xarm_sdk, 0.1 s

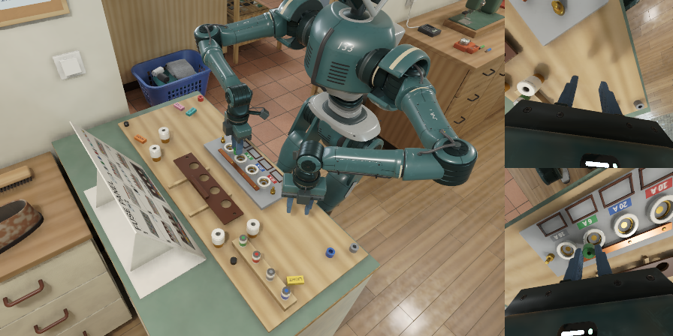R 414 -48 75, 0 0 -100, 20 98 0, 23. L 420 262 85, 0 0 -100, -75 66 0, 39. Base. Camera 910 639 873, -44 -53 -73, -80 59 5
right.set_servo_cartesian([414.5, -47.9, 74.9, 180.0, 0.0, 168.7])
right.set_gripper_position(174)
left.set_servo_cartesian([420.2, 261.7, 84.8, -179.9, -0.1, -131.6])
left.set_gripper_position(305)
base.move(0.0, 0.0, 0.0)

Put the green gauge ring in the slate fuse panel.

right.set_servo_cartesian([409.1, -37.1, 71.4, 179.9, 0.0, 168.7])
right.set_gripper_position(68)
left.set_servo_cartesian([417.0, 315.1, 85.3, -179.9, -0.1, -140.7])
base.move(-0.1, 0.1, 0.0)
